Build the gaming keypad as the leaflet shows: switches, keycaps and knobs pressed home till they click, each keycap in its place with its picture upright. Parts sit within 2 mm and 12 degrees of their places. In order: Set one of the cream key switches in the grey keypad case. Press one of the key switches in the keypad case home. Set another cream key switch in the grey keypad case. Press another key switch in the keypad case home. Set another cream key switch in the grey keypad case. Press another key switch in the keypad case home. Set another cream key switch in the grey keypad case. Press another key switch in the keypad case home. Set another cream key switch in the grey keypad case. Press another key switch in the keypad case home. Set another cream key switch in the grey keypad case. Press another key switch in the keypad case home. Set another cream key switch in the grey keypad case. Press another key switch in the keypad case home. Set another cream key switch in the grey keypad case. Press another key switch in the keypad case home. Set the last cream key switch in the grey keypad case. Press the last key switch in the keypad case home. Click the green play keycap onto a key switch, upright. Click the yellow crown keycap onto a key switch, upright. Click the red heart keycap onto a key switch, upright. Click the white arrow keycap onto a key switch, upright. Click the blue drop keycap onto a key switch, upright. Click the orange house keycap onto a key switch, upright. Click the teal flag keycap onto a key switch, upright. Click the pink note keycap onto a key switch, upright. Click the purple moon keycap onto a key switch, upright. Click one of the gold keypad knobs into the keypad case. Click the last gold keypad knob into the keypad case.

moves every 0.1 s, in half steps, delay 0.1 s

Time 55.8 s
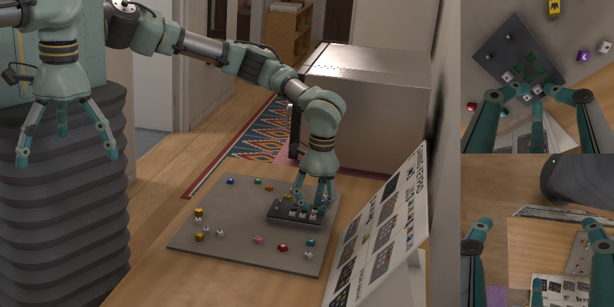C523 R432592477500600500565500576142t500418647i571541647m429541647e382536428 L554658561500600500540500591025t500520646i518490646m482490646e515588620

hold
Lt500496500i497502500m503502500
L496498499
L496500499i496502500m503502500
L496504499t500496500i496502500m504502500
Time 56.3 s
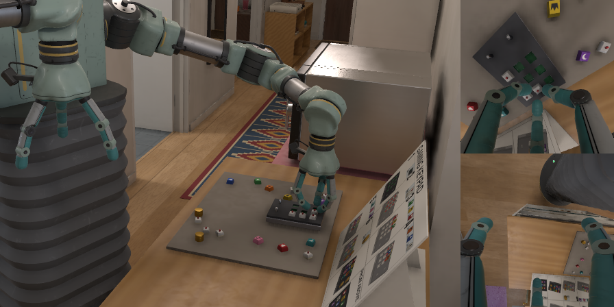C523 R432592477500600500565500576142t500418647i571541647m429541647e382536428 L554658561500600500540500591020t500517646i516491646m484491646e515588620

L498506500i496502500
L498508500t500496500i496502500m504502500
L498508500t500496500i496502500m504502500
L498506500t500496500i496502500m504502500
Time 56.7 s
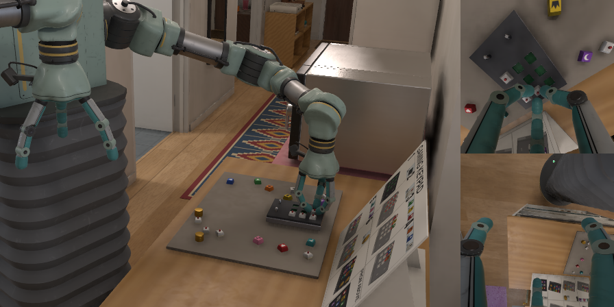C523 R432592477500600500565500576142t500418647i571541647m429541647e382536428 L554661561500600500540500591010t500512646i511493646m488493646e515589619

Lt500498500i496502500m502501500
Lt500499499i497502498m503502498
Lt500496498i494504496m507505496
L496502501
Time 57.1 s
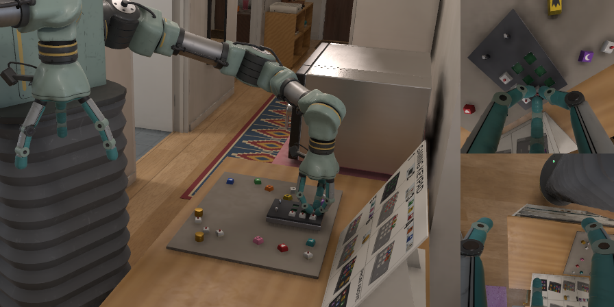C523 R432592477500600500565500576142t500418647i571541647m429541647e382536428 L554661561500600500540500592007t500511646i510494647m489494646e515589619

Lt500496498m506503497
hold
L496502501
L496504501
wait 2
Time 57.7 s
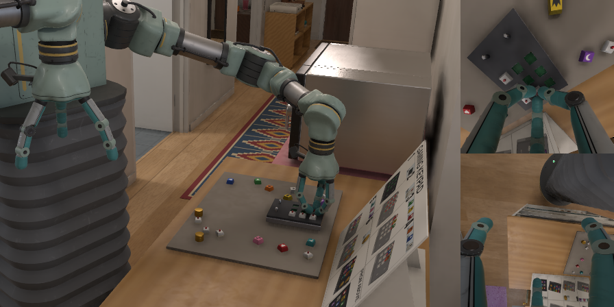C523 R432592477500600500565500576142t500418647i571541647m429541647e382536428 L554661561500600500540500592006t500510645i510495646m489494646e515590619

L498494500500502500500t500496498i492504496m508504496
L498484499500504500500
L496468491500514500500t500500499i496502497m504502497
L492458477500524500500t500509501i505497500m494497500
L486458450500534500500t500514502i512493502m488493502
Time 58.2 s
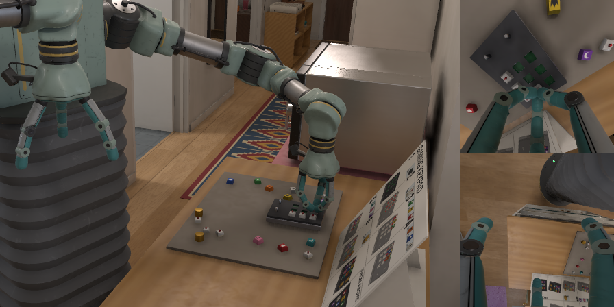C523 R432592477500600500565500576142t500418647i571541647m429541647e382536428 L554659561500600500543500590000t500508644i507496645m493496644e515588619

L480466427500540500500i512493502
L476480409500544500500m493495502
L479490402500546500500
L476496399500546500500
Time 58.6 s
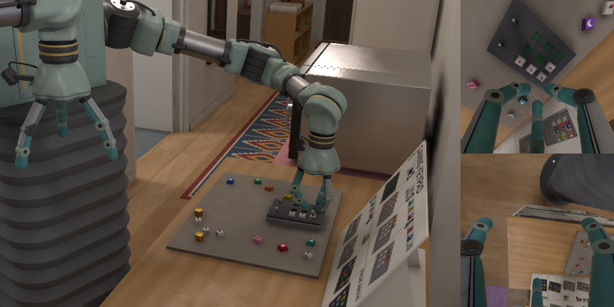C523 R432592477500600500565500576142t500418647i571541647m429541647e382536428 L551653547500600500566500575027t500522646i519489646m482489646e518586607

L476498399500544498500
L475504403500544498500
L477512413500544498500
L482522432500540500500
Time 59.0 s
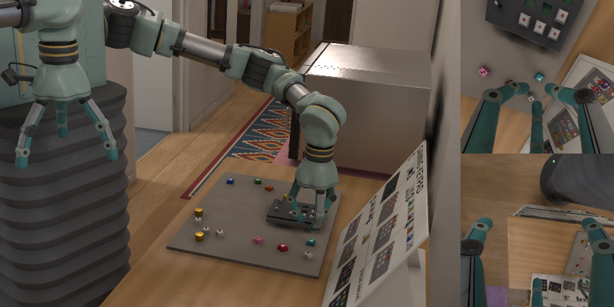C523 R432592477500600500565500576142t500418647i571541647m429541647e382536428 L547654528500600500585500553029t500522646i520489646m481489647e519586591

L487528456500534500500
L492530477500522500500
L494524493500512500500
L496514501
